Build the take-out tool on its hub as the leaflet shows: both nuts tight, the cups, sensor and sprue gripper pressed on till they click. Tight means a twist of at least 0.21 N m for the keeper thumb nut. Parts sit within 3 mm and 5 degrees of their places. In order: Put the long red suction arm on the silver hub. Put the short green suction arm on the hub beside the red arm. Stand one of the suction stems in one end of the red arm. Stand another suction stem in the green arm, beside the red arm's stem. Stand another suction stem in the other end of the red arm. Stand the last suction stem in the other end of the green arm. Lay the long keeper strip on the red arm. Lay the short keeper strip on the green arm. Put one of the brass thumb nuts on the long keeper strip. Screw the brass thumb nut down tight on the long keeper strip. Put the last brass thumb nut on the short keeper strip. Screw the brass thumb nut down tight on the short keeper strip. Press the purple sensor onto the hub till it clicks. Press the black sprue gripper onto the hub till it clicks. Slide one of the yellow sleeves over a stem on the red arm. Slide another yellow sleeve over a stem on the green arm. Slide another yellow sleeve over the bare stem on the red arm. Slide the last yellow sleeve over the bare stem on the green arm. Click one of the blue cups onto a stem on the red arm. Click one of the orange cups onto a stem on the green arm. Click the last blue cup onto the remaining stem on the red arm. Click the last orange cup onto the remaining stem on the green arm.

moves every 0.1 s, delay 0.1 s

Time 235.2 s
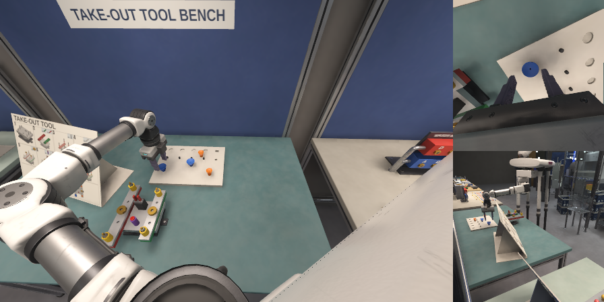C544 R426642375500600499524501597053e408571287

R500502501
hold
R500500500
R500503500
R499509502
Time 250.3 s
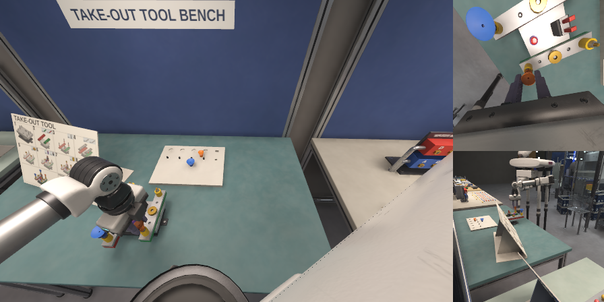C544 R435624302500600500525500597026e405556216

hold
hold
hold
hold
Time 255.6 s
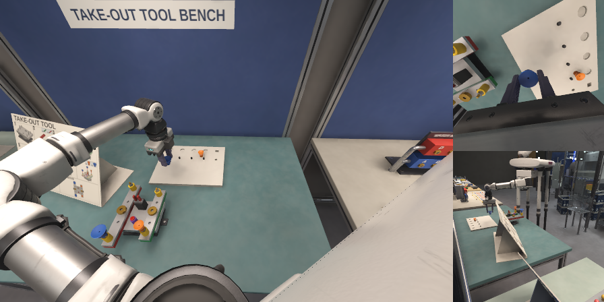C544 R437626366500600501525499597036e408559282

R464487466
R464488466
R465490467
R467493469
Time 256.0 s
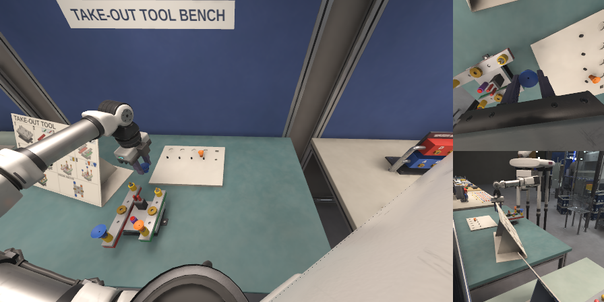C544 R421621351500600501525499597036e403556264

R473497475
R481500483
R490502491
R496502497
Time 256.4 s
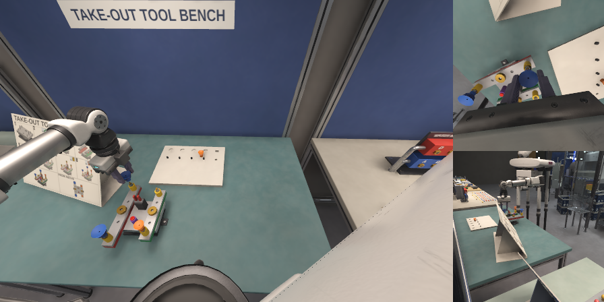C544 R410620342500600500524500597036e401556251

hold
hold
hold
R502503500
R504506501
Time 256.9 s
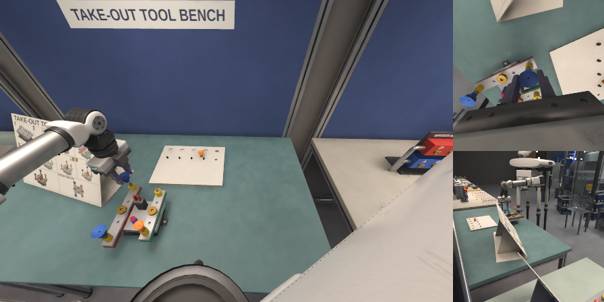C544 R410620341500600500524500597036e401556250

R503507501
R501508500
R500508499
R500508500
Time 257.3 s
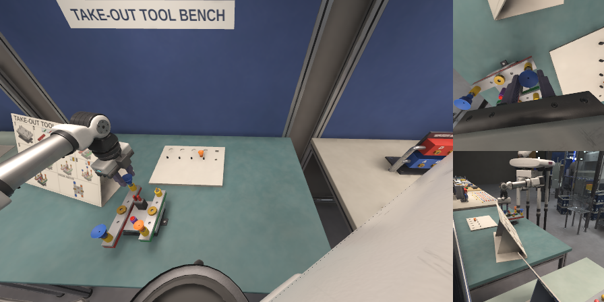C544 R411623341500600500525500597036e400557251

R500508500
R500509500
hold
hold
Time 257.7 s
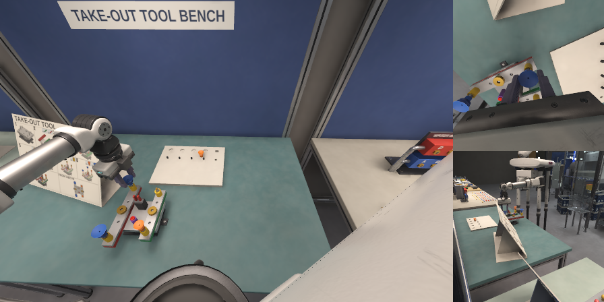C544 R411625342500600501525499597036e400558251

R500503500
R500498500
R500497500
hold
hold
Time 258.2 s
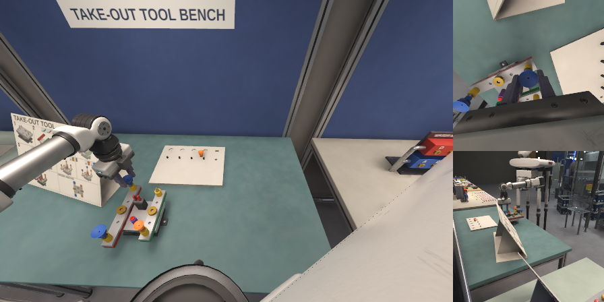C544 R411624341500600500525500597036e400558251

R500499500
hold
hold
hold
R500500500
hold
hold
hold
R500500500500500500514
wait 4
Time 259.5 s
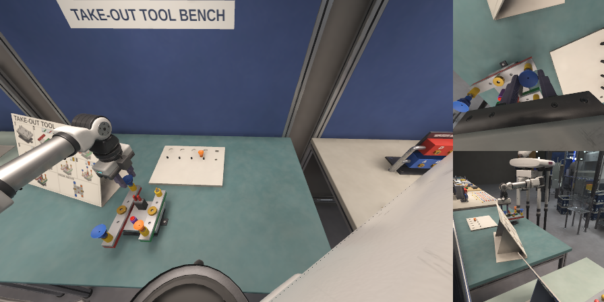C544 R411624341500600500525500597045e400558251

hold
R500496500
R501481501
R505470505
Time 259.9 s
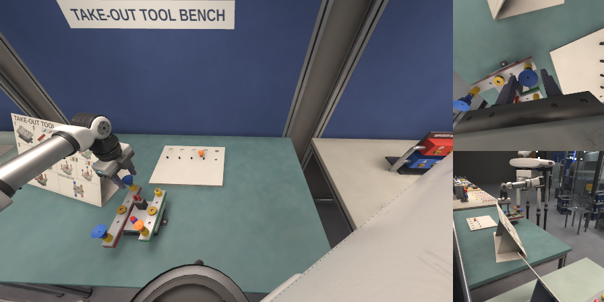C544 R411623341500600500525500597050e400558251

R518478518
R530494532
R536506539
R537512539
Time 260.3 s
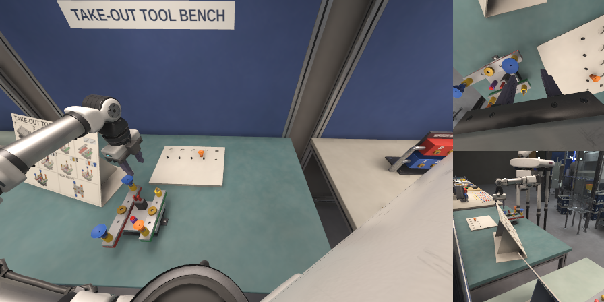C544 R420616351500600500525500597050e402553259

R537515537
R536516537
R535517538
R535518538
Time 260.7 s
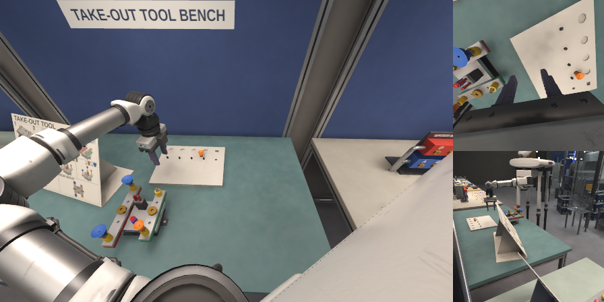C544 R436622367500600500525500597050e407556279

R535520537
R535520536
R535521536
R534521536
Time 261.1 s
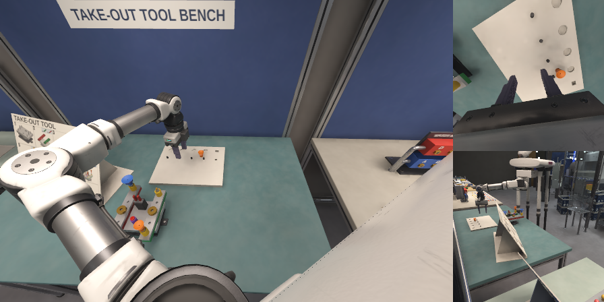C544 R452631383500600499524501597050e416562297

R531522534
R527520530
R520517521
R512513513
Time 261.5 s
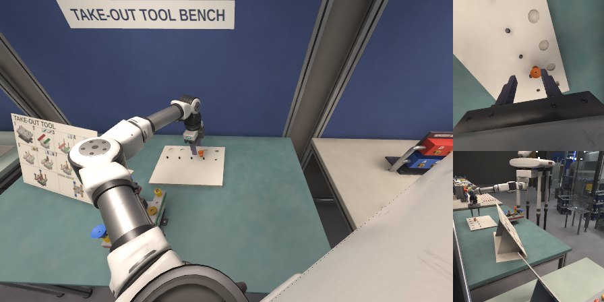C544 R465640397500600499524501597050e429569312

R505507506
hold
hold
R500501500
R500507500
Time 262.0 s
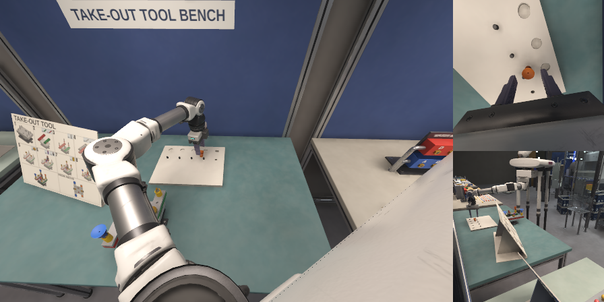C544 R467643399500600500524500597050e433571316

R500514499501500500500
R500515499
R500512500
hold
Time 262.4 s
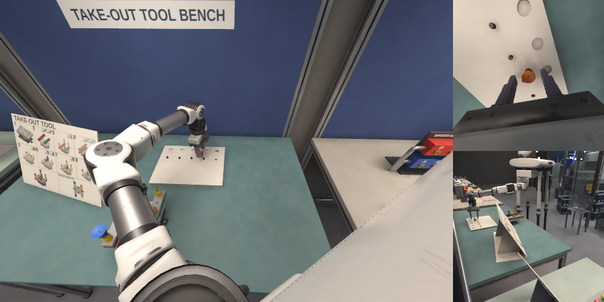C544 R467648399500600501524499597050e432574316

hold
R500500500
hold
R500500499500500500460
R500500500500500500460
R500500500500500500460
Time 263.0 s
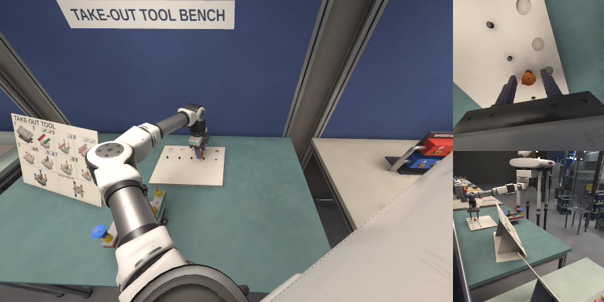C544 R467649399500600501524499597050e432574316

hold
R500500500500500500465
hold
R500497500
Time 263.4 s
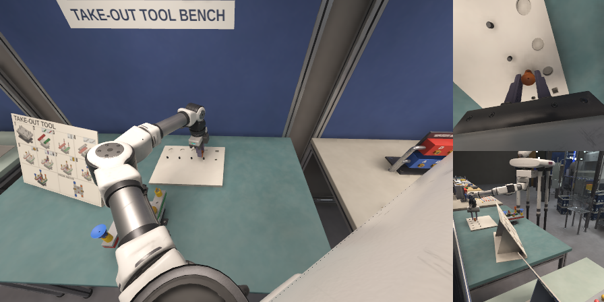C544 R467649399500600501524499597026e432574316

R500484499
R498469496
R491464482
R484468466
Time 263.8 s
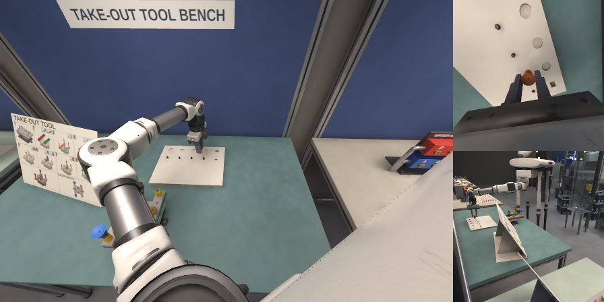C544 R467640397500600501525499597026e431571315

R480473457499500500500
R478478454
R478481453
R477484451
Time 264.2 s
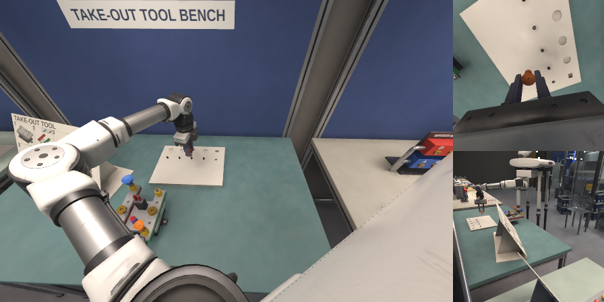C544 R458629379500600501525499597026e418561300

R477485451
R477486451
R477488451
R477490451
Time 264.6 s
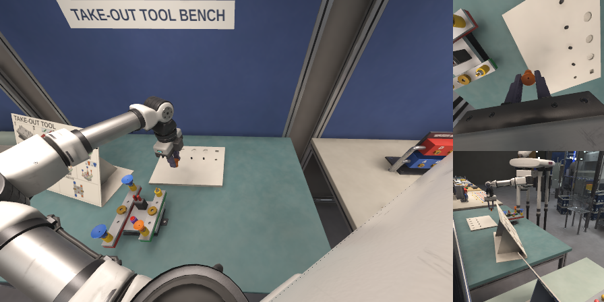C544 R447622358500600501525499597026e408555279

R478492452
R480494457
R484499468
R490502479
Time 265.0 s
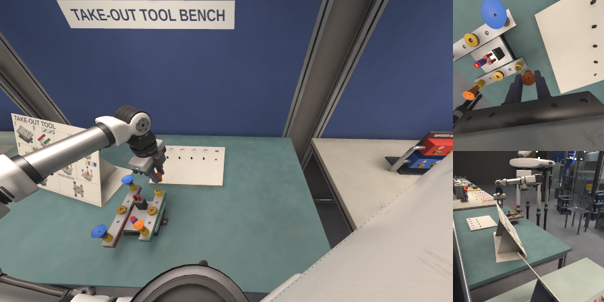C544 R438619339500600501524499597026e402552258

R495503489
hold
hold
hold
R501503500
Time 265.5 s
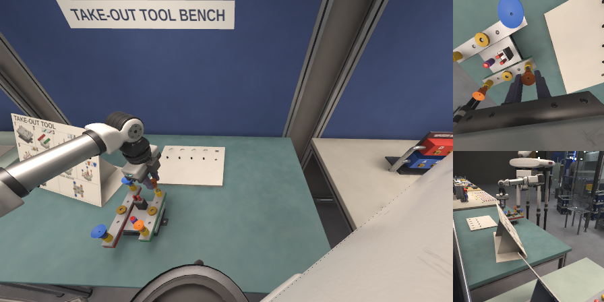C544 R436620335500600501525499597026e402553251

R501506500499500500500
R500508500
R500508500
R500507500
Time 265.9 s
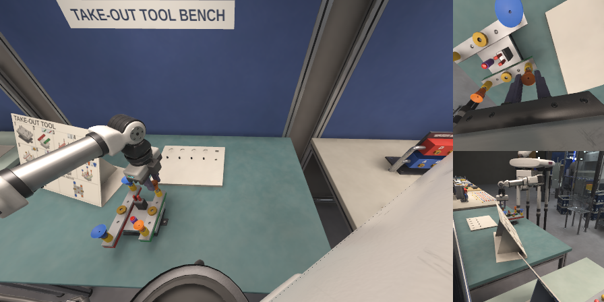C544 R436622335500600500525500597026e401554252

R500507500
R500508500
R500509500
R500510500
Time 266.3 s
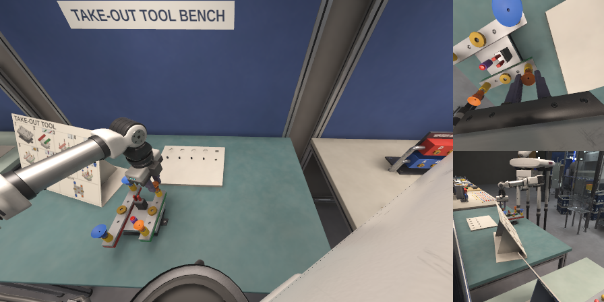C544 R436624336500600500525500597026e401555253

R500508499
R500504499
R500499499
R500498499
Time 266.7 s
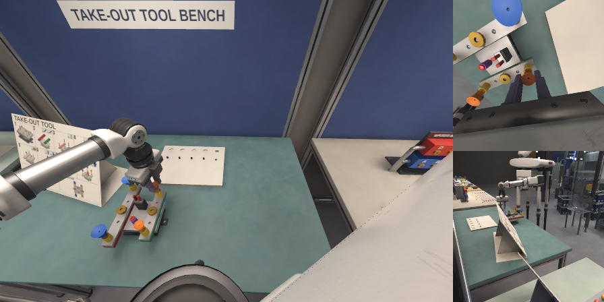C544 R436624335500600500525500597026e401555252

hold
R500498499
hold
R500500500500500500500
hold
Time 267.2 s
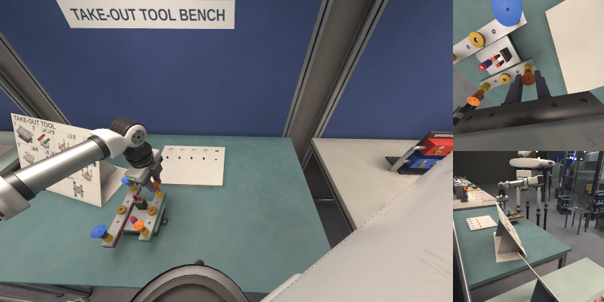C544 R436624335500600500525500597026e401555252

hold
hold
R500500499500500500524
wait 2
R500500500499500500500
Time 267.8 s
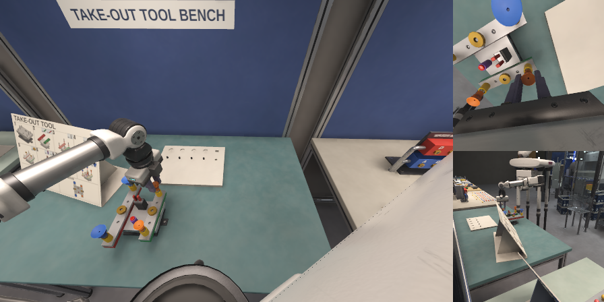C544 R436624335500600501525499597026e401555251

hold
hold
R500499500
R501488502499500500500
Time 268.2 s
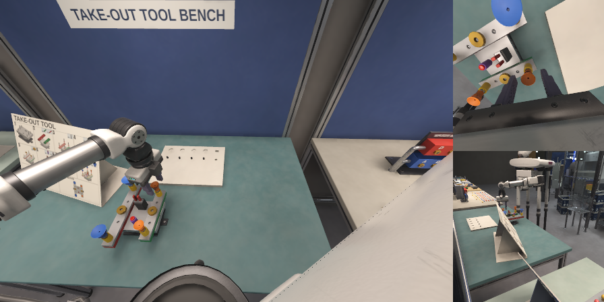C544 R436624335500600500525500597050e401555252

R502473506
R508467517
R513468529
R517471538
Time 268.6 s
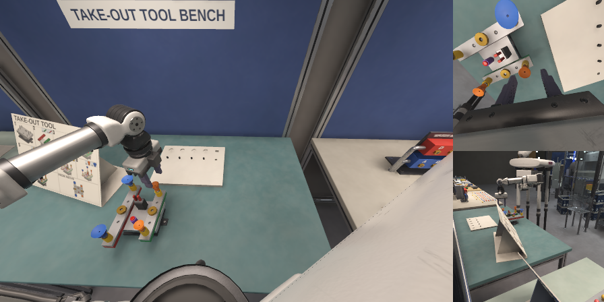C544 R438615339500600500525500597050e403551255

R519473541e512495543
R518478540e510506543
R517483537e511506539
R513491529
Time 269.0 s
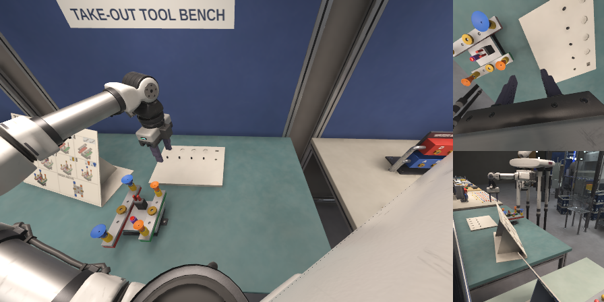C544 R446603355500600499525501597050e408549273

R509499519
R504501509
R501501503
hold
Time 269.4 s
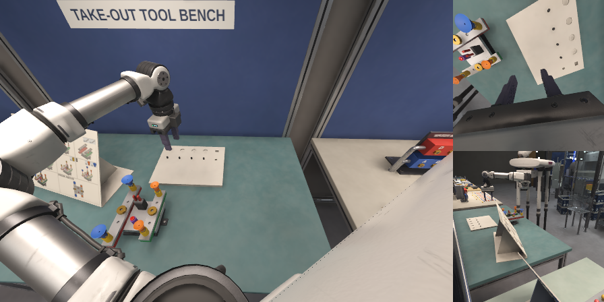C544 R450601364500600499525501597050e411549283

R500500500
hold
hold
hold
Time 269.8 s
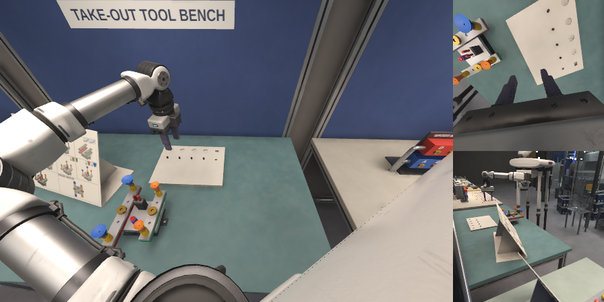C544 R450601365500600499525501597050e411549283

hold
hold
hold
hold
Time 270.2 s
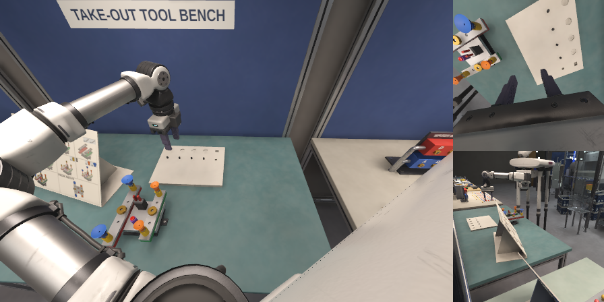C544 R450601365500600499525501597050e411549283

done
